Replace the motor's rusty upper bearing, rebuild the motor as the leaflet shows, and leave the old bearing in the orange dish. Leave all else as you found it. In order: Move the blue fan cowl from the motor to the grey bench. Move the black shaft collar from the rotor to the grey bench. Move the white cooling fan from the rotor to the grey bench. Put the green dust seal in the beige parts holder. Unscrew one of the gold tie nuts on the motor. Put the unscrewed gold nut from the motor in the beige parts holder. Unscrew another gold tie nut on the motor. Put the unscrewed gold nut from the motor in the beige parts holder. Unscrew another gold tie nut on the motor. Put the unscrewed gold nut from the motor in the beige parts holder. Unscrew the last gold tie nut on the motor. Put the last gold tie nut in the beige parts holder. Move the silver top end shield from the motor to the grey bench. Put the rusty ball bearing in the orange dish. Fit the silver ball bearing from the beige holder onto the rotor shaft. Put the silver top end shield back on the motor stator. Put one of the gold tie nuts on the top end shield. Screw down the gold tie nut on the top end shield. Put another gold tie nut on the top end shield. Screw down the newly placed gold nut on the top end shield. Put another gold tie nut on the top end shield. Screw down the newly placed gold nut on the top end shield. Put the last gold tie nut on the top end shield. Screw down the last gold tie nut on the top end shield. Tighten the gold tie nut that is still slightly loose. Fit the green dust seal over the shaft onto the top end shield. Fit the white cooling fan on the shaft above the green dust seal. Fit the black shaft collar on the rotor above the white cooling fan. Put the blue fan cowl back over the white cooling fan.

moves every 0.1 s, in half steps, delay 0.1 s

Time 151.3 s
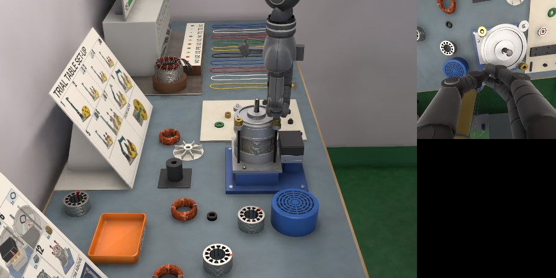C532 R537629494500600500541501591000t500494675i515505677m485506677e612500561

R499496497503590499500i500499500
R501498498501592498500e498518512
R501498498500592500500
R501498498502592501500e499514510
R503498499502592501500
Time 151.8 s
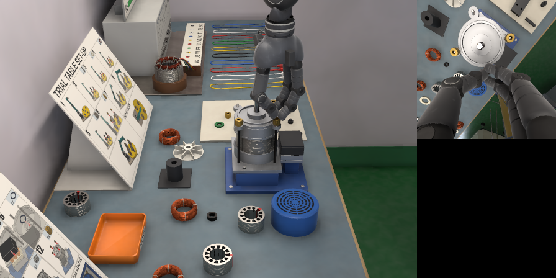C532 R537628494500600500597500526000t500493676i515505678m485507678e611503563

R501498498500592500500e500518513
R501498498500592500500
R501498498500592500500e499516508
R503498499500592500500
R503498499503590499500
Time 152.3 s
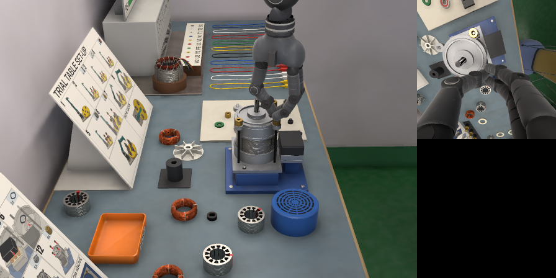C532 R537628494500600499581500441000t500493676i515505678m485507678e611507565

R503498499503588499500e499506504
R501498498500590500500e504494499
R503496497500592500500
R503498497500592500500e503512509
R503500499500592500500
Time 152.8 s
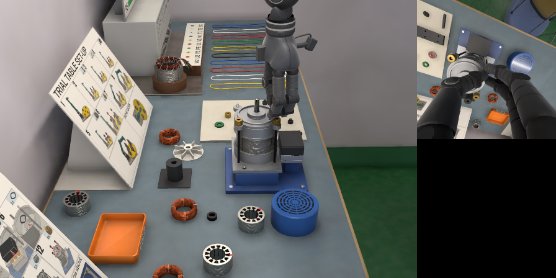C532 R537629494500600500507500400000t500493676i515505678m485507678e611507566

R503498499502592501500e501514509
R503498497502592501500
R502496494500592500500e499514508
R502498494500592500500
R503498497500592500500e501514509
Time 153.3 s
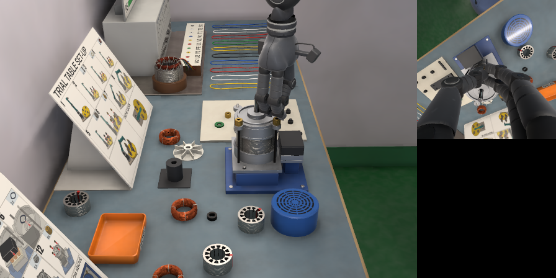C532 R538628494500600500427500432000t500493676i515505678m485507678e611511568

R503498497500590500500
R502496494500592500500e498514506
R502498494501592498500
R501498496500592500500e498514506
R501502496500574500500
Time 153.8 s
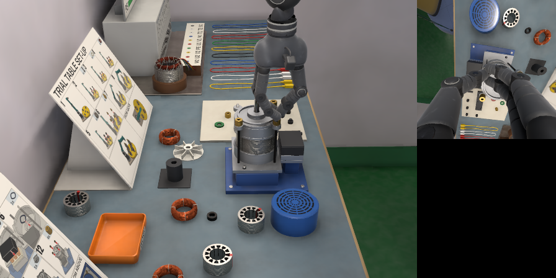C532 R538629494500600500401500513000t500493676i515505678m485507678e610513569

R501510496500538500500
R501514496500504500500
R501508496500484500500
R501510498500462500500t500503499i500497499m500498499
R500510500500432500500t500505498i500495498m500496498e502500501
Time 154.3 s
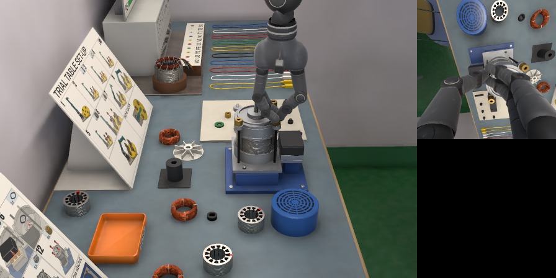C532 R538630494500600500401500516000t500494675i515506678m485507678e609515569

R500508500500412500500e503494497
R498508499499404502500e504496499
R498508499499404502500e504498501
R498508499499404502500e504498501
R496508499500404500500e501498498
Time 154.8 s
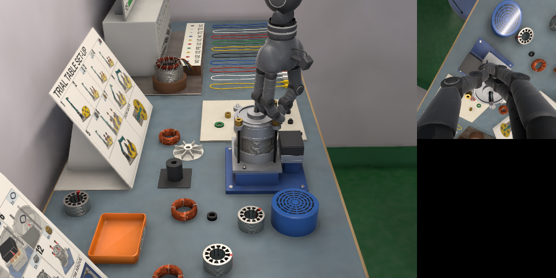C532 R538630494500600500424500435000t500494674i515505678m485506677e610511568

R497508497500404500500e500498500
R497508497499404502500e502498501
R497508497499406502500e502498501
R497508495499406502500e502498501
R497508495498406499500e500510506
